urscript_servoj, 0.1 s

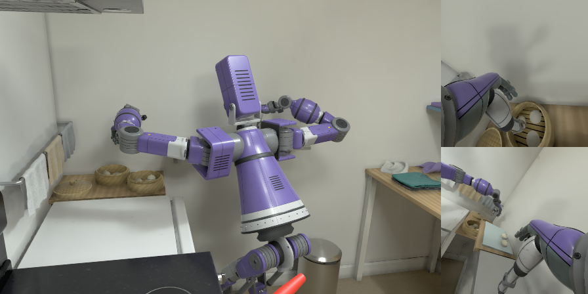R joints -63 76 128 140 126 -46 -8, 353 -198 294, 31 35 -88, 59 66 47, 96, tips 15 -12 123, 21 106 124, 4 106 125, -13 107 122. L joints 134 61 -93 85 -112 66 -138, 643 381 191, 10 3 -99, -96 -25 -11, 55, tips 15 -12 124, 23 -82 125, 7 -82 125, -10 -40 66. Torso joints 370. Base. Camera -1124 892 724, 81 -51 -29, -53 -85 2
servoj([-1.0984, 1.3307, 2.2322, 2.4412, 2.1993, -0.8041, -0.1416]) # right
rq_move(0) # right
set_thumb([0.015, -0.012, 0.123]) # right
set_index([0.021, 0.106, 0.124]) # right
set_middle([0.004, 0.106, 0.125]) # right
set_ring([-0.013, 0.107, 0.122]) # right
servoj([2.3444, 1.0704, -1.6184, 1.4813, -1.9560, 1.1555, -2.4045]) # left
rq_move(108) # left
set_thumb([0.015, -0.012, 0.124]) # left
set_index([0.023, -0.082, 0.125]) # left
set_middle([0.007, -0.082, 0.125]) # left
set_ring([-0.010, -0.040, 0.066]) # left
set_torso([0.370])
set_base([0.000, 0.000, 0.0000])

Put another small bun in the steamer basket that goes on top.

servoj([2.3890, 1.0254, -1.6003, 1.5657, -1.9685, 1.2920, -2.2764]) # left
rq_move(104) # left
set_thumb([0.015, -0.011, 0.124]) # left
set_index([0.023, -0.083, 0.125]) # left
set_middle([0.007, -0.083, 0.125]) # left
